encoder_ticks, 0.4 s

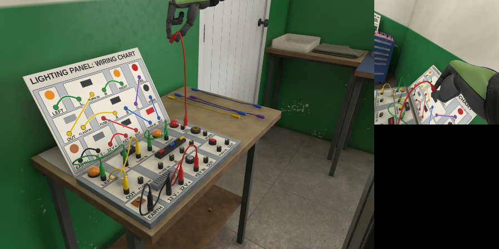R joints -32 90 118 -17 94, 482 -340 1173, 35 20 -92, 93 7 36, 0, tips 15 37 125, 16 59 126, 7 45 62, -10 43 55. Torso joints 921. Camera 512 490 1332, -7 -88 -47, -100 8 1
1689,3074,3395,1858,3119,0,15,37,125,16,59,126,7,45,62,-10,43,55,921

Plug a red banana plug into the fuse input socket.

1647,3106,3312,2076,3268,0,17,51,120,18,46,121,7,45,63,-10,43,56,921
